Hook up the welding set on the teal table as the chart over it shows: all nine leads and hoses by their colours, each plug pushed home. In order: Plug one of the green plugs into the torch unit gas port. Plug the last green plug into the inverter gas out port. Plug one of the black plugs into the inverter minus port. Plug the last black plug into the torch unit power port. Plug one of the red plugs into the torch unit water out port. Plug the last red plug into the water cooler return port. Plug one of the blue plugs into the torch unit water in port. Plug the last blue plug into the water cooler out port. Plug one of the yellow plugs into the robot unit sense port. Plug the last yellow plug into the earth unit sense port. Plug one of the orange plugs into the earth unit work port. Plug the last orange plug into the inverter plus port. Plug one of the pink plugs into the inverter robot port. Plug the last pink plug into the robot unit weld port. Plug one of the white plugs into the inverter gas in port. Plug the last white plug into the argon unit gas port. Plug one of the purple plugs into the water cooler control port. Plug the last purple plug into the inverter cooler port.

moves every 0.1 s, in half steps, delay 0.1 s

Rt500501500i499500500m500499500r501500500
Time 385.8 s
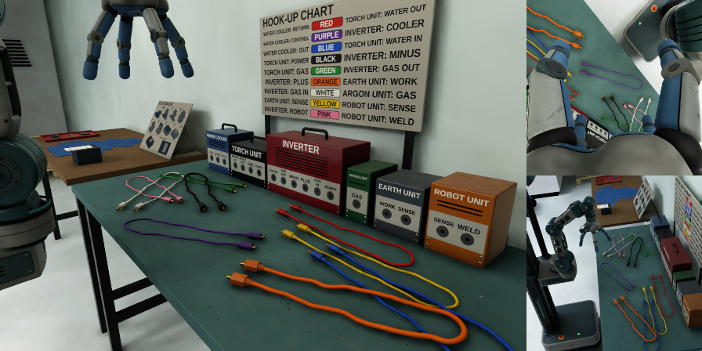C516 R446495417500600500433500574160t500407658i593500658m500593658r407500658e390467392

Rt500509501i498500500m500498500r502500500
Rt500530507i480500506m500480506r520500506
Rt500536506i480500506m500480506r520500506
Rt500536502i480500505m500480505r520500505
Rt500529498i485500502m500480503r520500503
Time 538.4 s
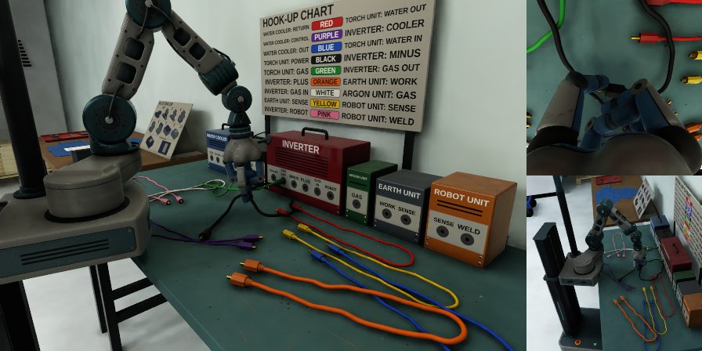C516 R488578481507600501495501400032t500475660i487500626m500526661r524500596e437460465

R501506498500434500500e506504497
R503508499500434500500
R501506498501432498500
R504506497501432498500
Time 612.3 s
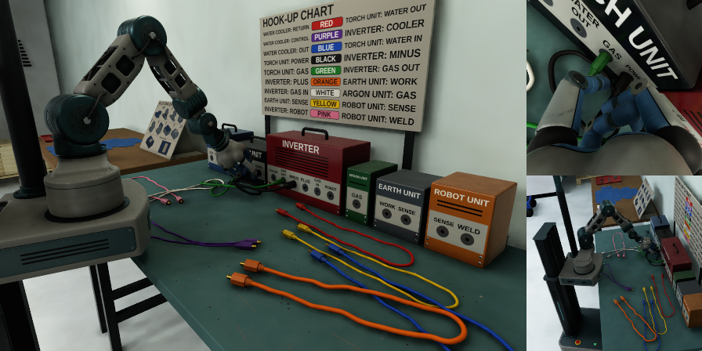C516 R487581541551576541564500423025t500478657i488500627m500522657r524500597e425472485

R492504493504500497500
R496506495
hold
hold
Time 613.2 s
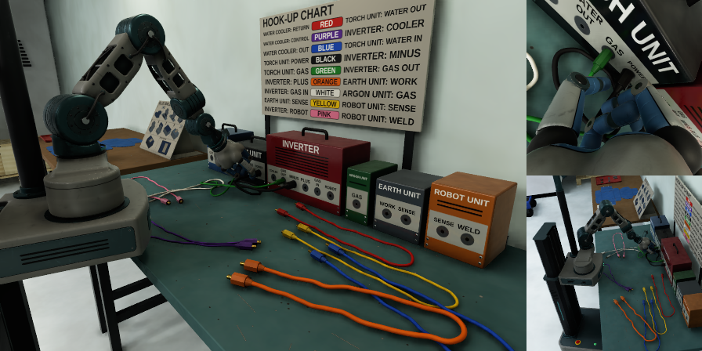C516 R486582540551575543564500423018t500482658i488500627m500519657r524500597e424473485

Rm500489495
Rm500489495
Rm500489494
Rt500502498m500489493
Rt500503498
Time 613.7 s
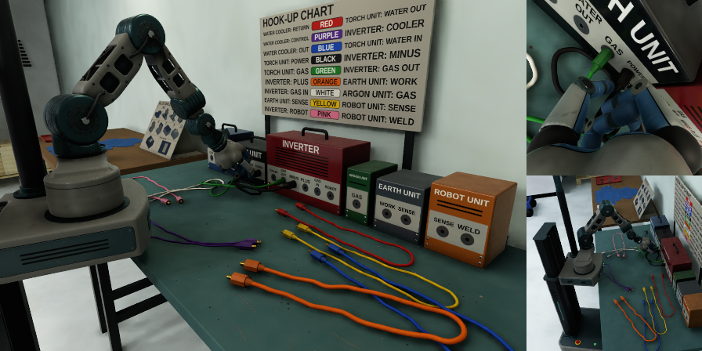C516 R487582539551575542563500423006t500487658i488500627m500512654r524500597e424473485

Rt500504497
Rt500505498
Rt500506498
Rt500507498
hold
Rt500492499m500505500
Rt500492499m500505500
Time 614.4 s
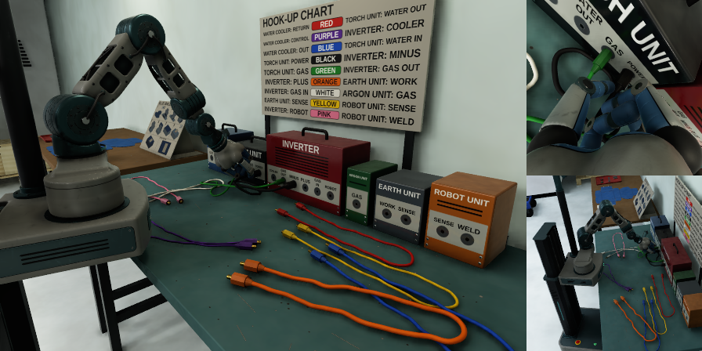C516 R486582540551574543564500423005t500489658i488500627m500513654r524500597e424473485

Rm500505500
Rt500492500m500505499
Rt500496500m500507501
Rt500498501m500505503
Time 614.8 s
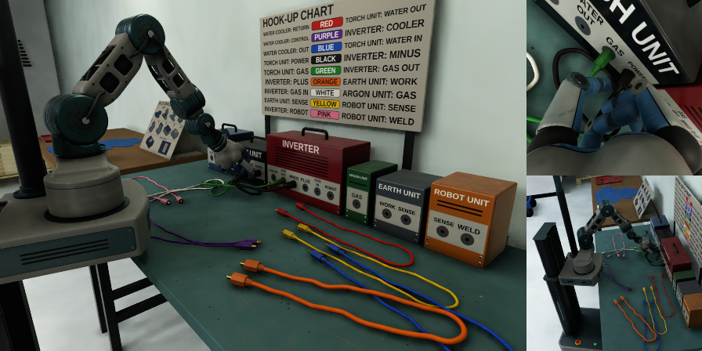C516 R486582540551575543564500423022t500478657i488500627m500519653r524500597e424473485

Rm500501502
Rm500499502
Rm500500502
hold
R500500500
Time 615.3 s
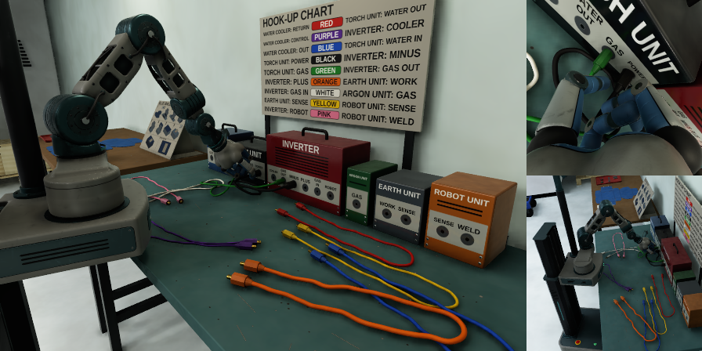C516 R486582540551575543564500423026t500478658i488500627m500522658r524500597e424473485

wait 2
R502494501499500502500
R505492503498500503500
R505498503499500502500
R502506501501500498500
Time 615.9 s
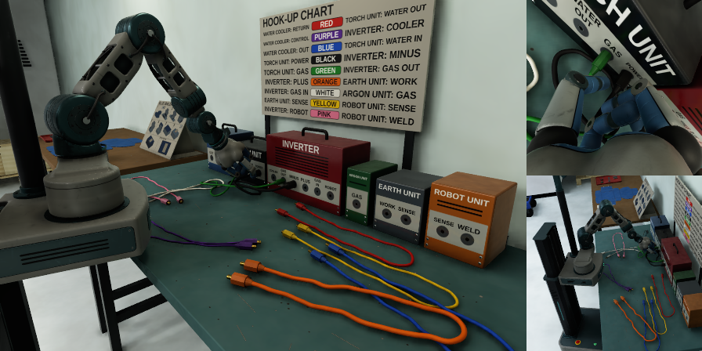C516 R487581540550576542564500423026t500478658i488500627m500523658r524500597e425472485

R500506500502500497500
hold
hold
R500500500
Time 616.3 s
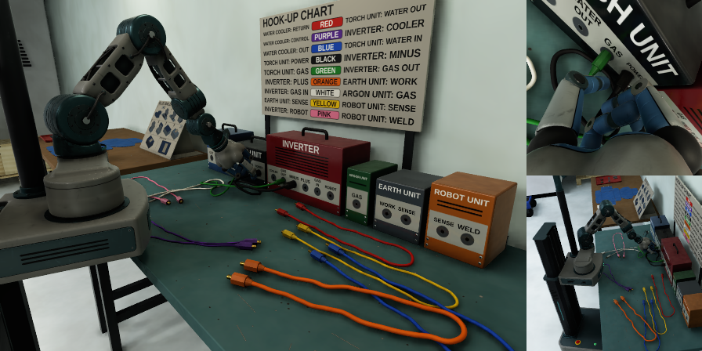C516 R487582540552574543564500423026t500478658i488500627m500523658r524500597e425473485

hold
Rt500509500m500492498
Rm500489496
Rt500509499m500489495
Rm500489495
Rt500502500m500489495
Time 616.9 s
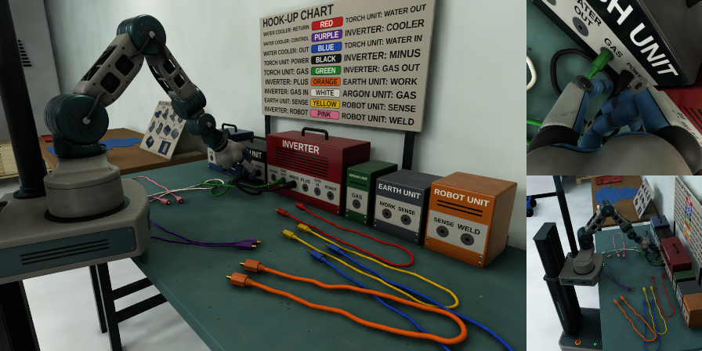C516 R487582540552574542563500423009t500486658i488500627m500515655r524500597e425473485

Rt500503500m500489494
Rt500505499m500489493
R499500502t500506498
Rt500507497
Rt500507496
Rt500507495
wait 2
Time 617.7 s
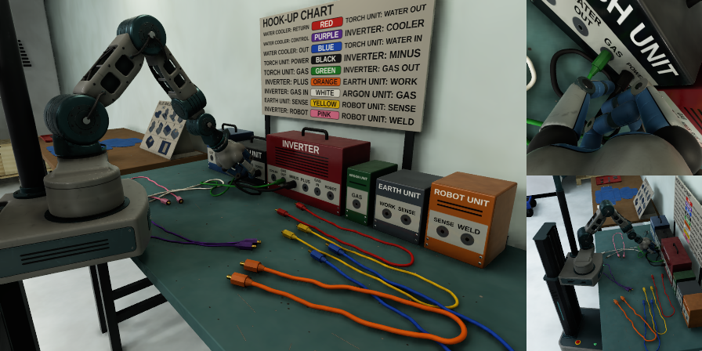C516 R487582540552574542563500423006t500488657i488500627m500513654r524500597e425473485

R503500499
R507500499
R511500501
R512500502
R514498503t500502501
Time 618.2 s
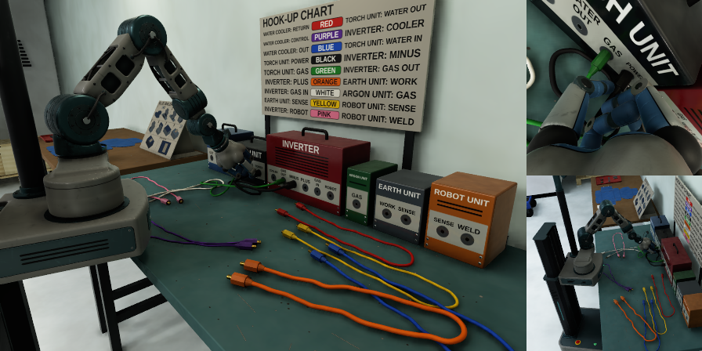C516 R487582540551575543564500423006t500488657i488500627m500512654r524500597e425473485

R517498507
R518496508t500504500
R520496509501502498500t500507498
Rt500509496
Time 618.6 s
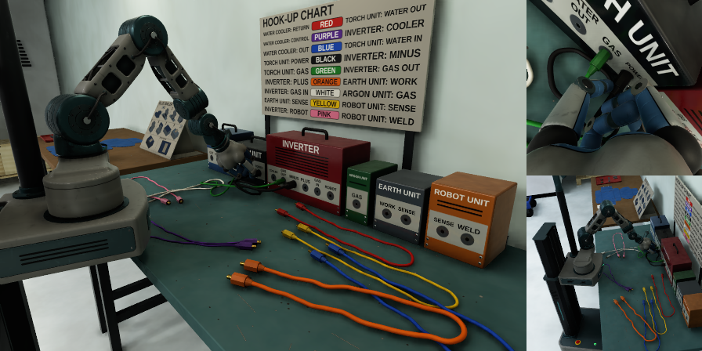C516 R488582540551575542564500423006t500486659i488500627m500511653r524500597e426473485

R520496509t500511494
hold
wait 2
R512496502
R505498498
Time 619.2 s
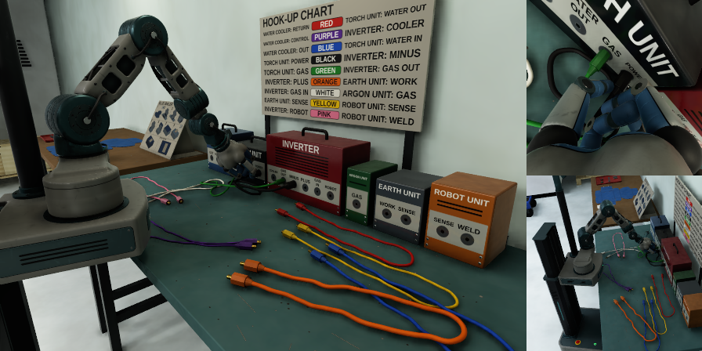C516 R488582540550575542564500423006t500487659i487500627m500511652r524500597e426473485

R503498499
hold
hold
Rt500492499m500505500
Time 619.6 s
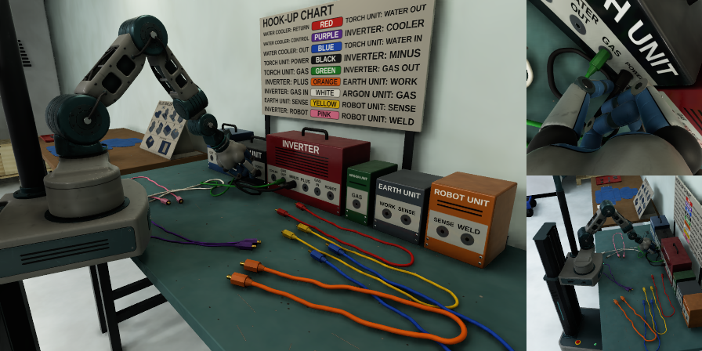C516 R488582540551575542564500423006t500487659i488500627m500512653r524500597e426473485

hold
Rt500493499m500505500
Rt500493498m500505500
Rt500493500m500505499
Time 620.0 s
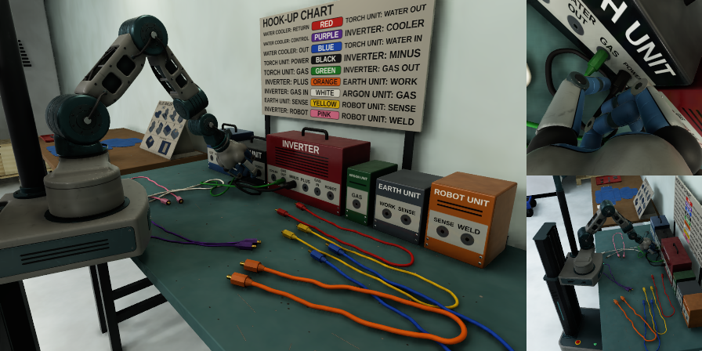C516 R489582540552575542563500422020t500478657i488500627m500517653r524500597e426473485

Rt500498501m500506502
Rt500502501m500504503
Rm500500502
Rm500498502
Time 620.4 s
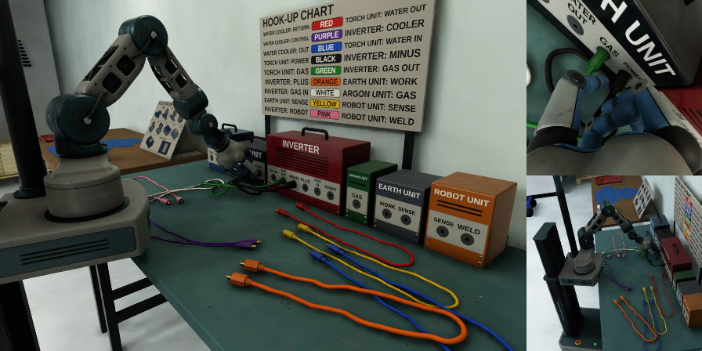C516 R489582540552574542563500422026t500477658i488500627m500522655r524500597e426473485

Rt500501500m500499502
Rm500501502
hold
Rm500501501
R497490494
R490472481500498500500
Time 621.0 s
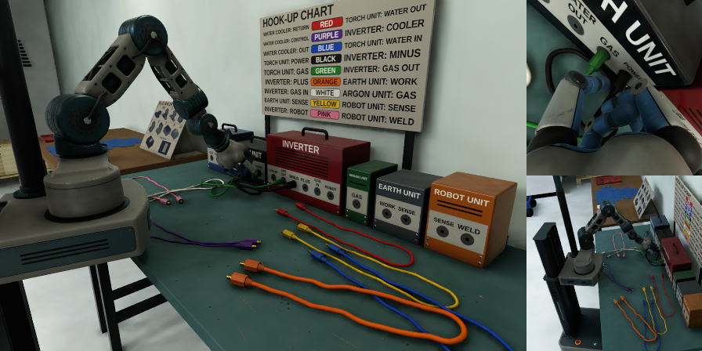C516 R488582540552574542563500422025t500478658i488500627m500522657r524500597e426473485

R491458463500492500500
R499452444500484500500
R516456426500476500500
R530462414500470500500
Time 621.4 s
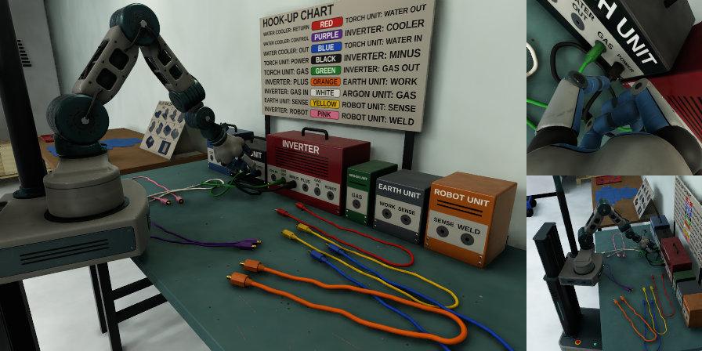C516 R487573531549574546569500428026t500478658i488500627m500522657r524500597e425464473

R542472409502468501500e547484428
R550480409503466499500e559498430
R555486409503466499500e568508435
R558494411502466501500
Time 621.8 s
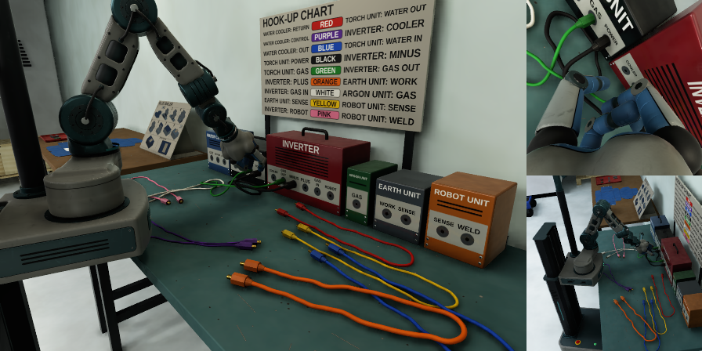C516 R494568515539574555582499442025t500478658i488500627m500522657r524500597e432462462

R563500411502466501500
R566506413502466501500
R568510414503468499500
R568514419503468499500
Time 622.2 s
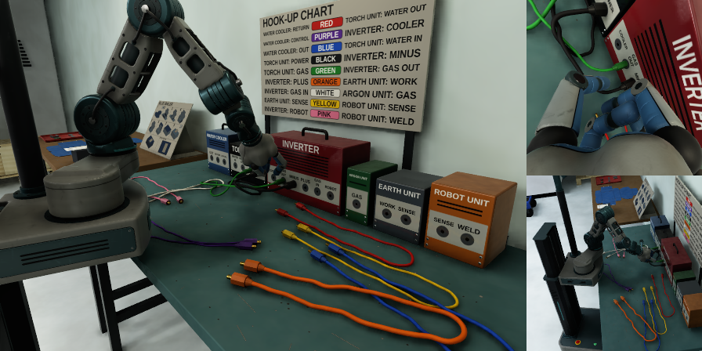C516 R508568496524573564594499466025t500478658i488500627m500522657r524500597e453468447

R567520425502468501500
R566524431502470501500e590554445
R558528441502474501500e580556451
R549530454502478501500
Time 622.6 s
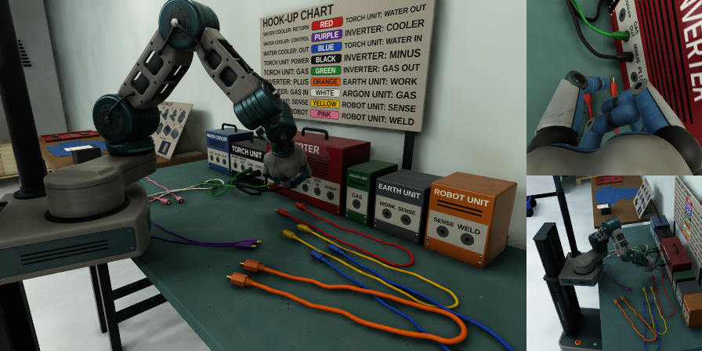C516 R521572480509572569599500487025t500478658i488500627m500522657r524500597e471478436

R539532471501482498500
R527536488501488498500
R514528499500494500500
R506514501
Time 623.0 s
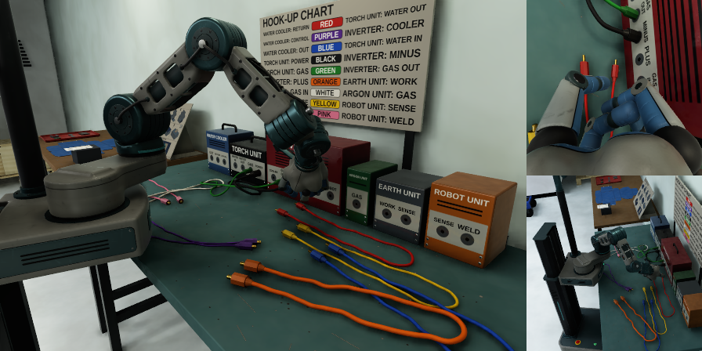C516 R528579475501572570600500499025t500478658i488500627m500522657r524500597e481486432

hold
hold
hold
R483506506500498500500
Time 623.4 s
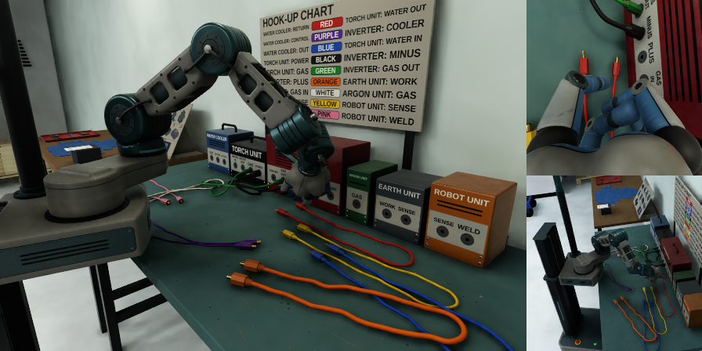C516 R529580475501572569600500499025t500478658i488500627m500522657r524500597e482486432

R467512514500494500500
R464512515503482499500
R474512511504470500500
R480514507506464501500
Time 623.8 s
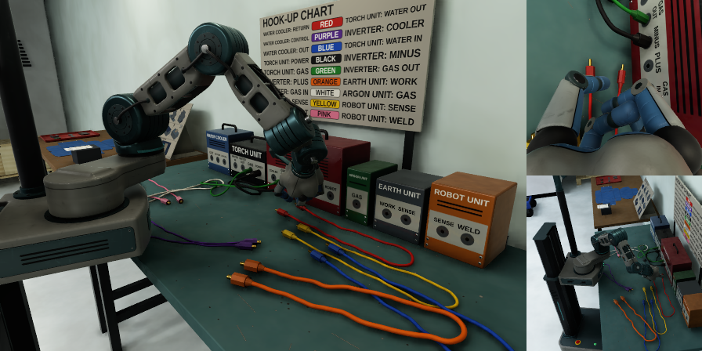C516 R523582478495571570600500508025t500478658i488500627m500522657r524500597e482488432

R481514510506464501500
R480516512504464500500
R481518510503462502500
R482520508505462503500
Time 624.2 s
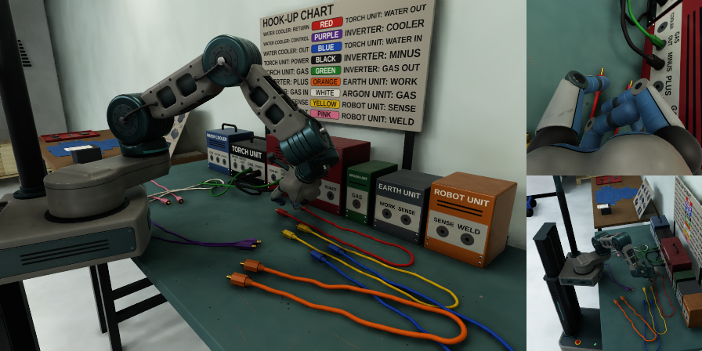C516 R519585479479569569595499530025t500478658i488500627m500522657r524500597e488492432

R483520509505464503500
R486522508505464503500
R491524509503468502500
R495524504502480501500e526538507
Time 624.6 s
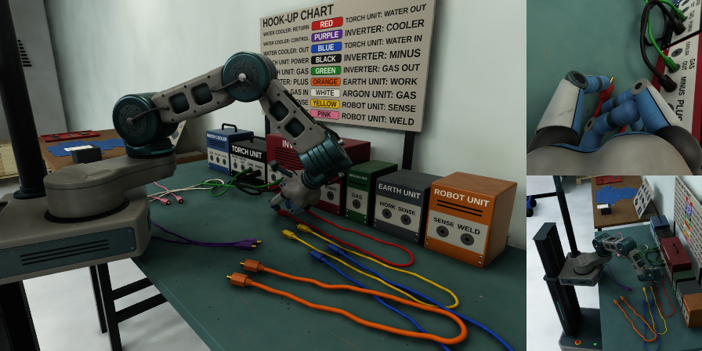C516 R514589481459566563584500554025t500478658i488500627m500522657r524500597e497500433

R496518503e509524505
Re496512503
hold
R499502502
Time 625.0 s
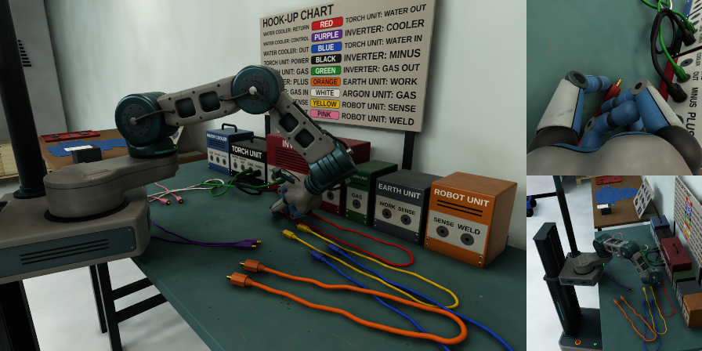C516 R514592482454565560579499562025t500478658i487500627m500522657r524500597e499506434

hold
hold
hold
Rt500507502m500491498
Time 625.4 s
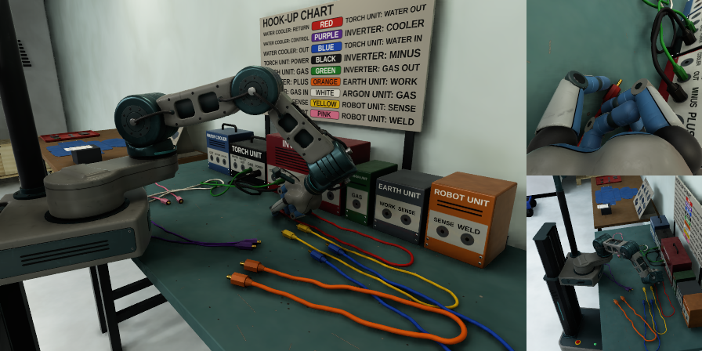C516 R514592482454565560579499562025t500478658i487500627m500522657r524500597e499506435

hold
Rt500508501m500491497
Rt500508500m500490496
Rt500511498m500489495
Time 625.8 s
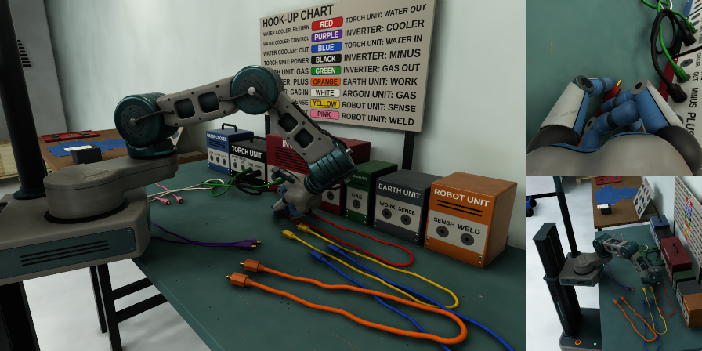C516 R513592481453565560579500562013t500483660i488500627m500516656r524500597e499505434

Rt500515494
Rt500517491m500490495
Rt500512493
Rt500508494
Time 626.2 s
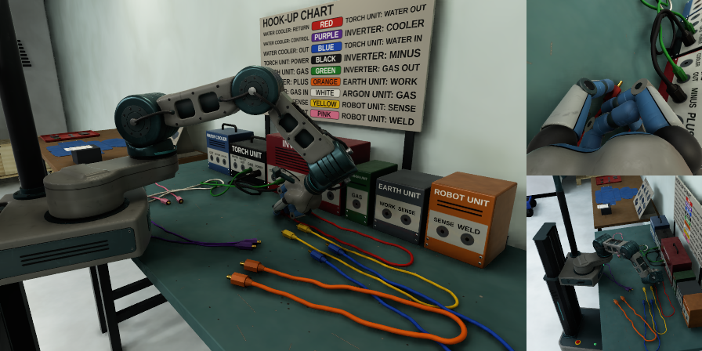C516 R513592482453565560579500562011t500487660i488500627m500517657r524500597e500506434

Rt500506495
Rt500505495
Rt500508494
Rt500511493
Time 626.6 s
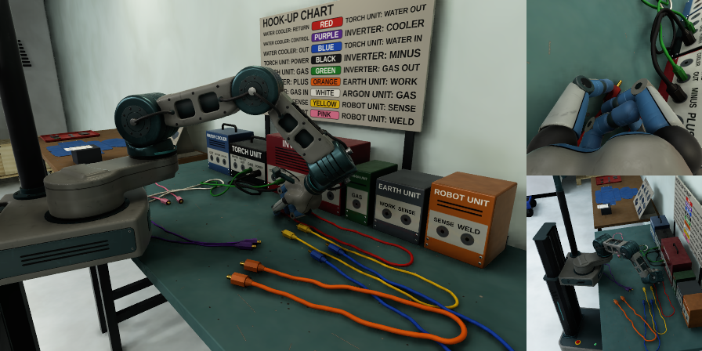C516 R513592482453565560579499562012t500485658i487500627m500516656r524500597e499506435

R498492499t500514492
R497476501
R489458508500506500500t500504501
R475448520500518500500t500504502
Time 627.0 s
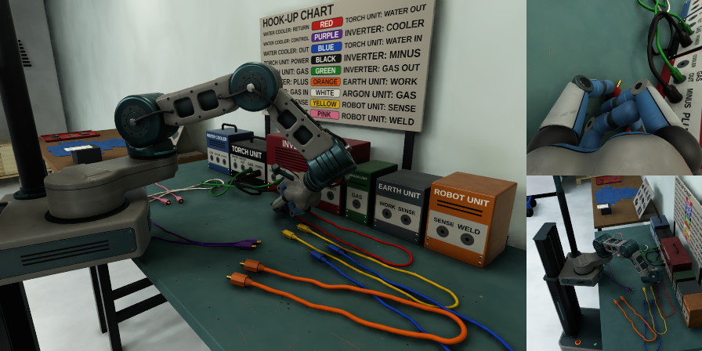C516 R513588482455565561580499560012t500487657i488500627m500518657r524500597e497502435

R458448534498530499500t500506501
R444452547498538499500t500510498
R434458557497542501500t500513493
R429464566496546500500t500510494
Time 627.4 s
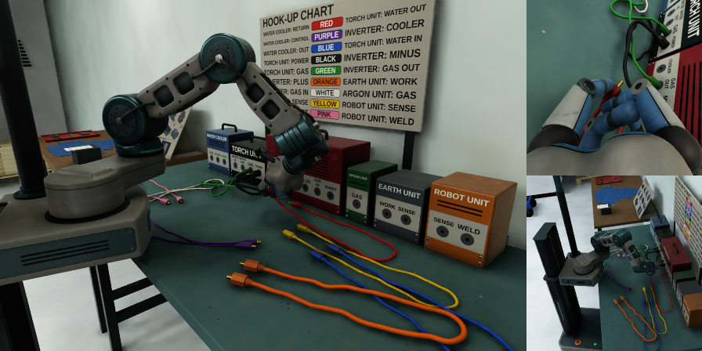C516 R503578492472566569592500538011t500486661i488500627m500516657r524500597e479486441

R426470571496548500500
R424474575496548500500
R425480577496548500500
R427484583496550500500
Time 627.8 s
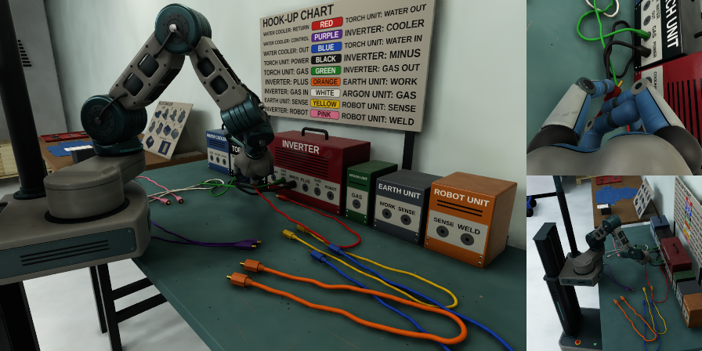C516 R490573505494568573600500509011t500487660i488500627m500517657r524500597e461475448

R429490587495550502500
R433494588495550502500
R437500593495550502500
R439504597496550500500
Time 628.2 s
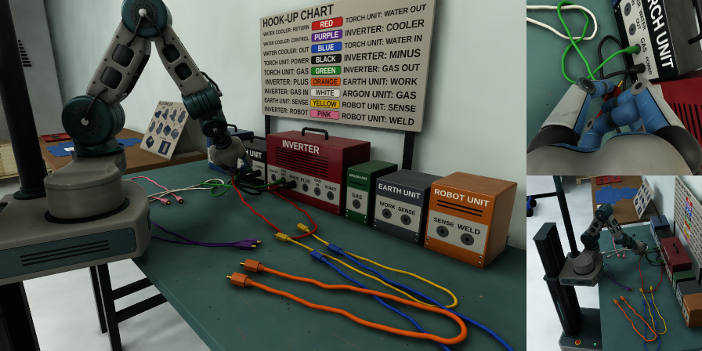C516 R475572525521572566595501469011t500487660i488500627m500517657r524500597e433464463

R449508600497548501500
R463510603497548501500
R479516600497546501500
R493522592497544501500
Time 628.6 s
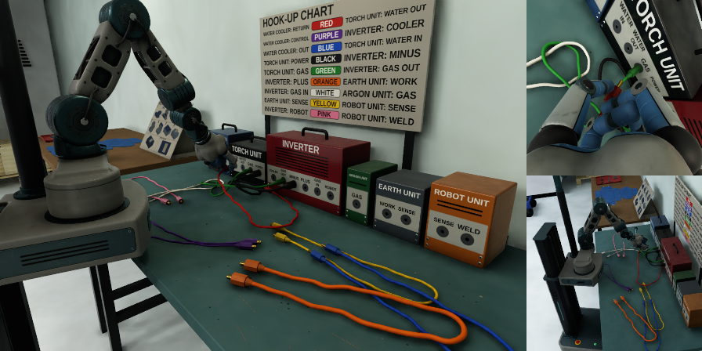C516 R468574543538573556582501443012t500487659i488500627m500517657r524500597e419464475

R506524576498538499500
R517524560498532499500
R521522544498524499500
R522520530499514502500
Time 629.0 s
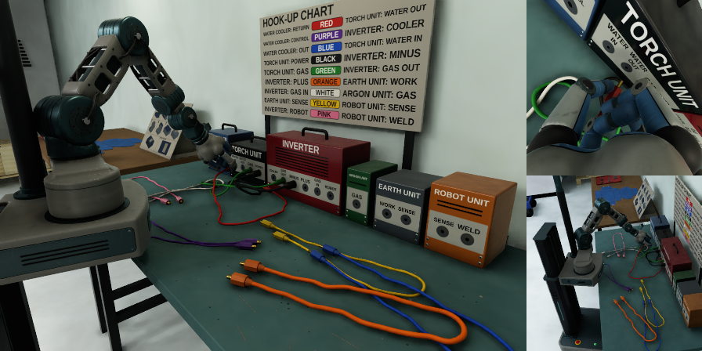C516 R470579557551574543564500423012t500487659i488500627m500517657r524500597e412475492

R515514518
R510506508500502500500
hold
hold
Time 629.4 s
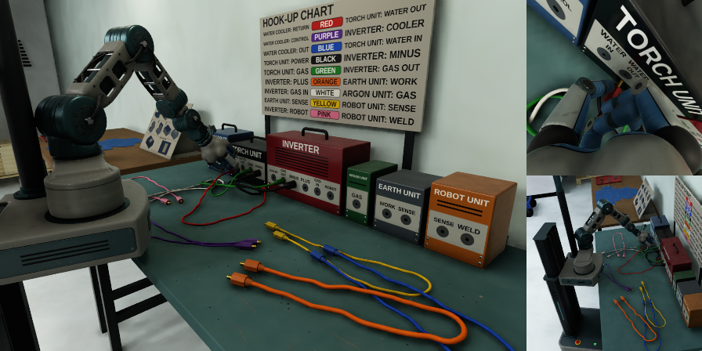C516 R472581560552575541562500421012t500487659i488500627m500517657r524500597e413477495

hold
hold
hold
R503498504499500502500
R508498507496500503500
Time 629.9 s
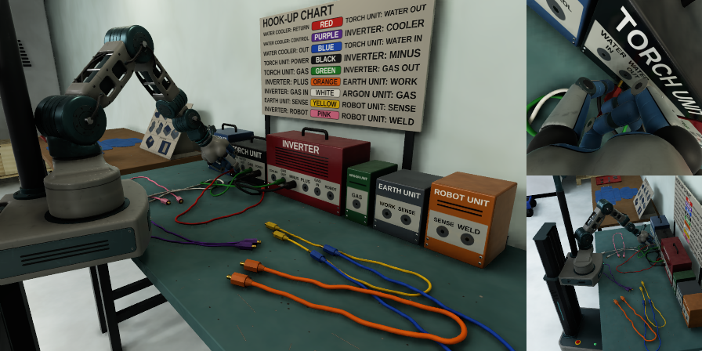C516 R472581560552575541562500421012t500487659i488500627m500517657r524500597e413477495

R510498508496500503500
R508500507
hold
hold
